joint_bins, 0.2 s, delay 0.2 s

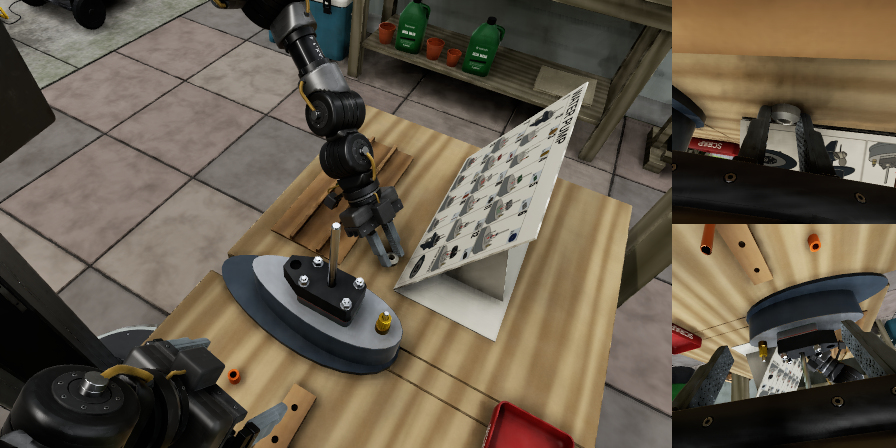R joints 59 22 -59 116 -80 -25 93, 466 -7 992, 17 56 -81, -96 29 0, 110. L joints 55 57 -95 91 -11 -15 78, 578 351 816, 60 -31 -74, 46 89 0, 26. Torso joints 812. Base. Camera 602 -128 1468, -18 61 -77, 94 34 5

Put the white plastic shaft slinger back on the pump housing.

126 128 128 127 129 127 125 254 137 136 127 142 119 123 134 0 131 128 128 128
